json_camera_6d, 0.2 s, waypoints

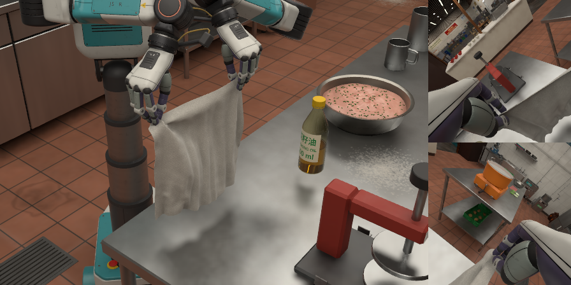R -119 -54 1148, 6 86 51, -58 44 -69, 0, tips 16 46 119, 21 59 122, 4 57 122, -12 53 120, -28 56 107. L 54 -139 1278, -1 84 54, -69 -40 61, 0, tips 16 -42 123, 21 -60 122, 3 -49 123, -13 -48 120, -28 -50 106. Camera 914, 1 -84 -55
{"right": {"position": [-0.119, -0.054, 1.148], "rotation": [0.814, 0.255, -0.523, -0.579, 0.442, -0.685], "gripper": 0.000, "thumb": [0.016, 0.046, 0.119], "index": [0.021, 0.059, 0.122], "middle": [0.004, 0.057, 0.122], "ring": [-0.012, 0.053, 0.120], "little": [-0.028, 0.056, 0.107]}, "left": {"position": [0.054, -0.139, 1.278], "rotation": [-0.727, 0.370, -0.578, -0.686, -0.400, 0.608], "gripper": 0.000, "thumb": [0.016, -0.042, 0.123], "index": [0.021, -0.060, 0.122], "middle": [0.003, -0.049, 0.123], "ring": [-0.013, -0.048, 0.120], "little": [-0.028, -0.050, 0.106]}}

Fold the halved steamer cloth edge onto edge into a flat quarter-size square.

{"right": {"position": [-0.120, -0.054, 1.148], "rotation": [0.814, 0.255, -0.523, -0.579, 0.442, -0.686], "gripper": 0.000, "thumb": [0.017, 0.054, 0.115], "index": [0.020, 0.049, 0.119], "middle": [0.004, 0.054, 0.121], "ring": [-0.012, 0.053, 0.120], "little": [-0.027, 0.056, 0.108]}, "left": {"position": [0.054, -0.139, 1.278], "rotation": [-0.725, 0.370, -0.581, -0.688, -0.398, 0.607], "gripper": 0.000, "thumb": [0.015, -0.046, 0.122], "index": [0.021, -0.061, 0.122], "middle": [0.004, -0.048, 0.123], "ring": [-0.013, -0.048, 0.120], "little": [-0.028, -0.050, 0.106]}}
